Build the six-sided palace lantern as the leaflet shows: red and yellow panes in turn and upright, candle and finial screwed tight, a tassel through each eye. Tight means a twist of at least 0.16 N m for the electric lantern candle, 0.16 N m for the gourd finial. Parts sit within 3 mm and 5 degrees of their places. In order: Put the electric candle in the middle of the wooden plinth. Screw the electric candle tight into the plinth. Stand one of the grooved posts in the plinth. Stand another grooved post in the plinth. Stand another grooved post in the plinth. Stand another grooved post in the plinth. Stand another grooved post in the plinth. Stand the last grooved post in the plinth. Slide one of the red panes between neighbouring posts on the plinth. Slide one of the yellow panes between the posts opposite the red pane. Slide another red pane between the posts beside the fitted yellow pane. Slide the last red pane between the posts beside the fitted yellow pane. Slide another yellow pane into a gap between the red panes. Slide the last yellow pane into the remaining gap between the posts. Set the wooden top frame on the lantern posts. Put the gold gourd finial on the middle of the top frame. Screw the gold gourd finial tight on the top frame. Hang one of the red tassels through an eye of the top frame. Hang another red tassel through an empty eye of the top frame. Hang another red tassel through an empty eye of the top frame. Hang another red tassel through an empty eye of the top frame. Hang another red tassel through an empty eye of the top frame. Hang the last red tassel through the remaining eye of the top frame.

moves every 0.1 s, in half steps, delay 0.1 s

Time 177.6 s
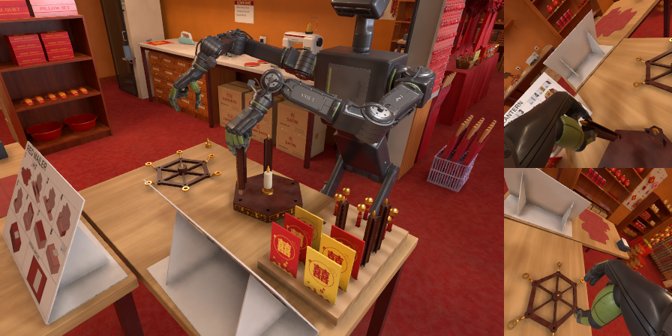C530 R444598523500600500404500472052t515513624i524581626m506580625r490540566l479539559e487554605 L492613459500600500588500548004t515466624i516439625m507455563r490458556l478458551e584585447

hold
hold
hold
L504500501502500502500
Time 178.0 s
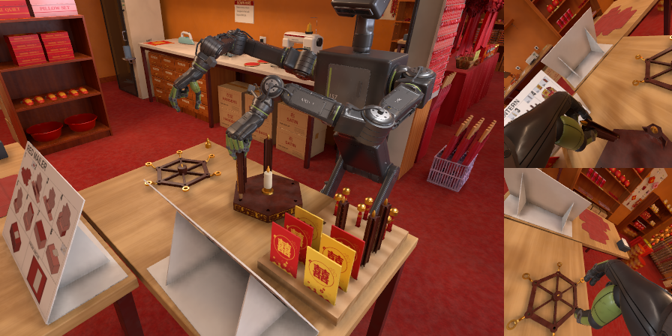C530 R444598523500600500404500472052t515513624i524581626m506580625r490540566l479539559e487555606 L492614459500600500588500548004t515466624i516439625m507455563r490458556l478458551e585585447

L504502501
L504502501502498502500
hold
hold
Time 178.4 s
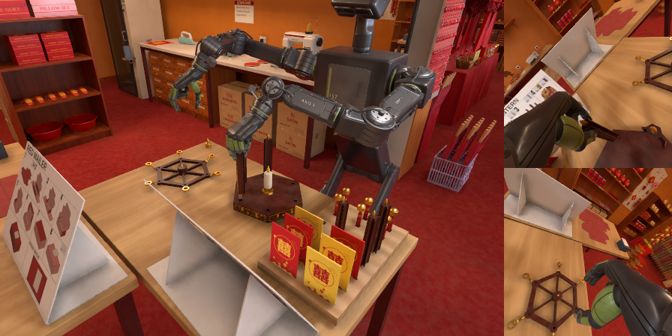C530 R444598523500600500404500472052t515513624i524581626m506580625r490540566l479539559e487555606 L493615459498600501588501548004t515466624i516439625m507455563r490458556l478458551e585586446

hold
L504498501
L504502499
L505504497
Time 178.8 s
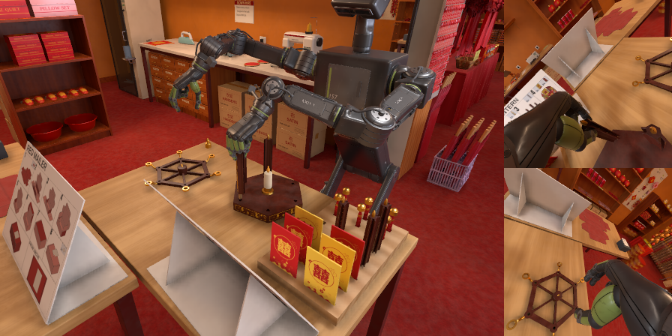C530 R444598523500600500404500472052t515513624i524581626m506580625r490540566l479539559e487555606 L493615459498600501588501548004t515466624i516439625m507455563r490458556l478458551e586586446

L504506499
L504508501
L502508500
L502508498
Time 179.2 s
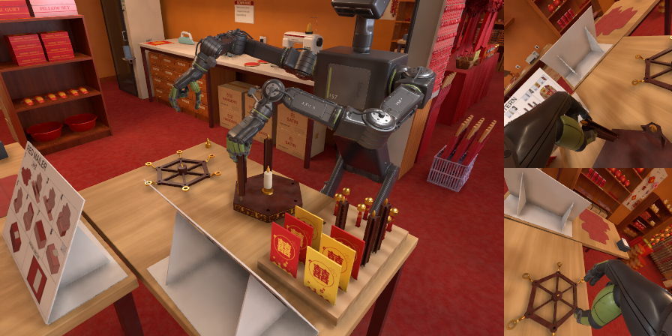C530 R444598523500600500404500472052t515513624i524581626m506580625r490540566l479539559e487555606 L493617459498600501588501548004t515466624i516439625m507455563r490458556l478458551e586587446

L504508501
L504508501
L504508501
L504510501
